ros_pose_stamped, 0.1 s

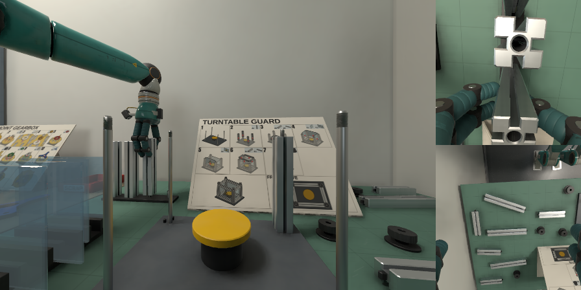R 305 -433 429, 0 0 -100, 0 100 0, 126, tips 0 -75 146, 12 74 147, -12 74 147. L 617 265 150, 0 0 -100, 100 0 0, 17, tips 0 17 144, 12 -17 146, -12 -16 146. Base. Head 6 0. Camera 190 9 172, 100 10 0, 10 -100 0
right_pose: {position: {x: 0.3048, y: -0.4331, z: 0.4292}, orientation: {x: 0.000, y: 1.000, z: 0.000, w: 0.001}}
right_gripper: {position: 0.1261}
right_thumb: {thumb_x: 0.0000, thumb_y: -0.0749, thumb_z: 0.1456}
right_index: {index_x: 0.0115, index_y: 0.0736, index_z: 0.1467}
right_middle: {middle_x: -0.0115, middle_y: 0.0736, middle_z: 0.1467}
left_pose: {position: {x: 0.6174, y: 0.2649, z: 0.1498}, orientation: {x: 0.707, y: 0.707, z: 0.001, w: 0.000}}
left_gripper: {position: 0.0166}
left_thumb: {thumb_x: 0.0000, thumb_y: 0.0172, thumb_z: 0.1442}
left_index: {index_x: 0.0115, index_y: -0.0166, index_z: 0.1459}
left_middle: {middle_x: -0.0115, middle_y: -0.0164, middle_z: 0.1459}
base: {forward: 0.0000, left: 0.0000, turn_left: 0.000}
head: {pan: 0.097, tilt: 0.002}

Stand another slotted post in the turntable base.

right_pose: {position: {x: 0.3047, y: -0.4332, z: 0.4292}, orientation: {x: 0.000, y: 1.000, z: 0.000, w: 0.000}}
left_pose: {position: {x: 0.6174, y: 0.2649, z: 0.1708}, orientation: {x: 0.708, y: 0.707, z: 0.001, w: 0.001}}
left_gripper: {position: 0.0020}
left_thumb: {thumb_x: 0.0000, thumb_y: -0.0048, thumb_z: 0.1342}
left_index: {index_x: 0.0115, index_y: 0.0004, index_z: 0.1389}
left_middle: {middle_x: -0.0115, middle_y: 0.0008, middle_z: 0.1391}
